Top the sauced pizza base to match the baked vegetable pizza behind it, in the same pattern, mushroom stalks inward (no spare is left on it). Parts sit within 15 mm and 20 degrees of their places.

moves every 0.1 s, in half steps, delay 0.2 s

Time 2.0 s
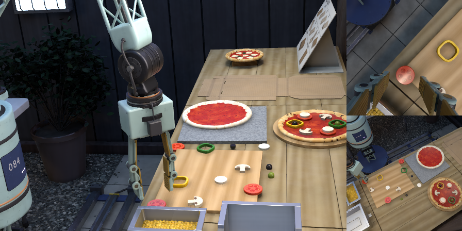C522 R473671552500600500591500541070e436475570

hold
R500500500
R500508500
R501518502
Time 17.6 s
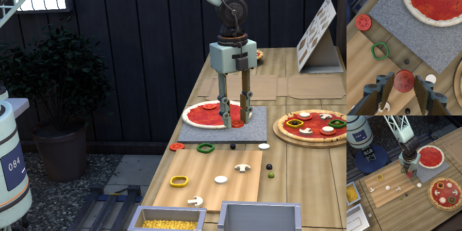C522 R535660632501600499591500541048e457486625

R490504600
R491508602
R491518602
R492522599
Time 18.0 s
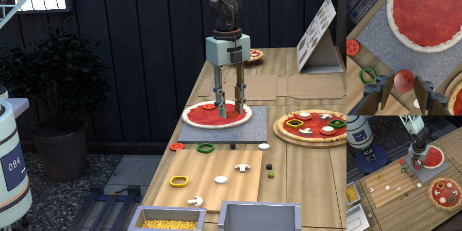C522 R533661654500600499591500541048e456487639

R493524595
R492528586
R492538576
R495546555
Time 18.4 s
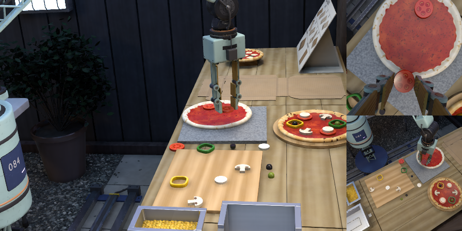C522 R531666675500600499591501541048e457491653

R497550537
R497546516
R500538506
R500524500
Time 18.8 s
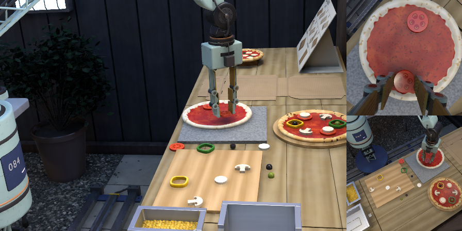C522 R530676686500600499591501541048e460499662

R500516500
hold
R499502498
hold
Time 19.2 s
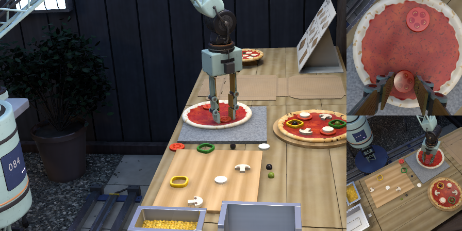C522 R530680686500600500591500541048e462502663

hold
R500502500500500500514
hold
hold
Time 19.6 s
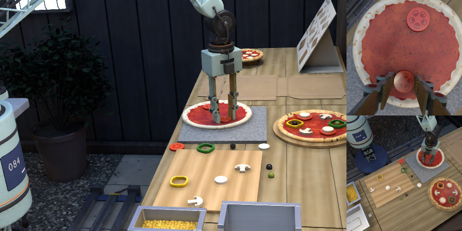C522 R530680686500600500591500541048e462502662

hold
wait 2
R498494501
R498486501
R501472497
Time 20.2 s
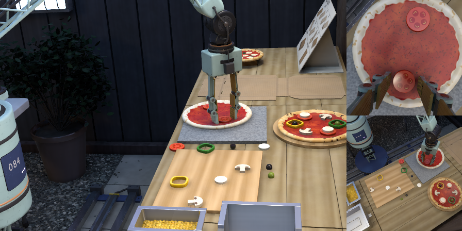C522 R530680686500600500591500541062e462502662

R504464492
R500456477
R496452461500500500492
R490456438
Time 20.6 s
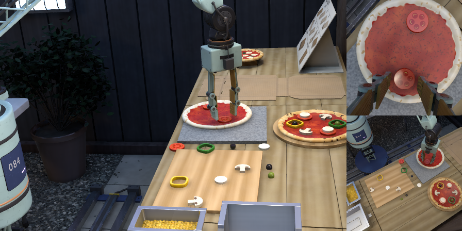C522 R530675685501600500591499541062e460499661

R487466419
R488474406
R490480399
R489486397
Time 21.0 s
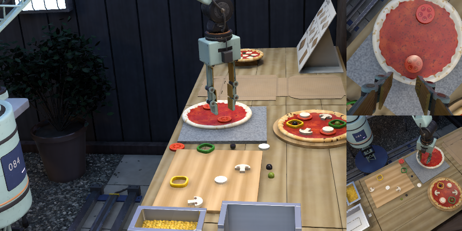C522 R528666673502600500591498541054e456490652

R489492397
R488492400
R488494400
R487494402
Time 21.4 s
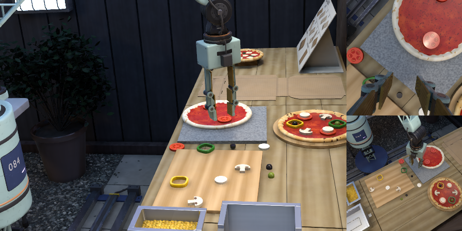C522 R526663651501600501591498541054e454485638

R487496402
R491498401
R495504400
R494510398
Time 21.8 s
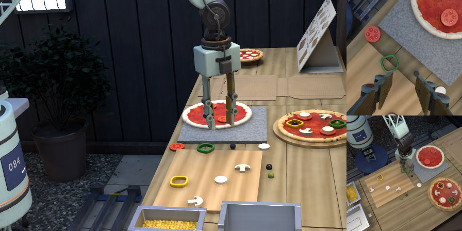C522 R523662630501600501591498541054e453482625

R489512395
R489516397
R493520400
R493530407
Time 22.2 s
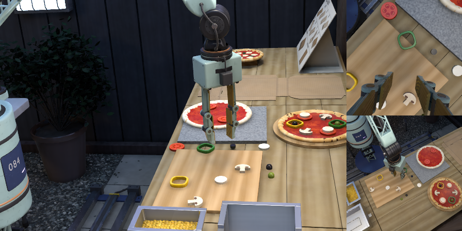C522 R521663608501600501591499541054e453482611

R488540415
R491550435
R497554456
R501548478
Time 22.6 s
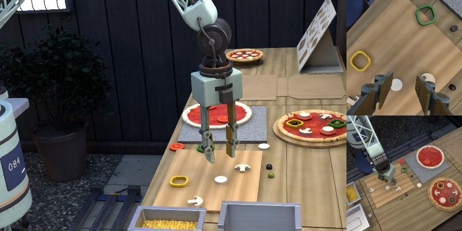C522 R519668590501600502591499541054e455486597

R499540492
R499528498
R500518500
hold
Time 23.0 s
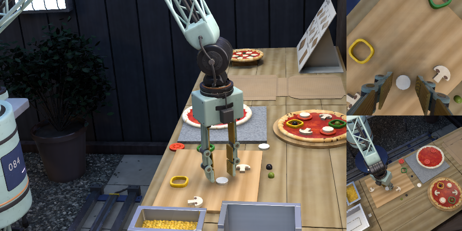C522 R519679581500600501591499541054e460493592

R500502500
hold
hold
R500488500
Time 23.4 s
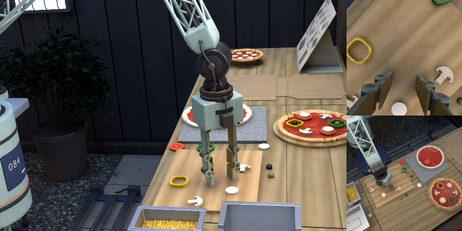C522 R518682581501600500591499541054e461495592

R503476497
R508462482
R515458465
R520468450
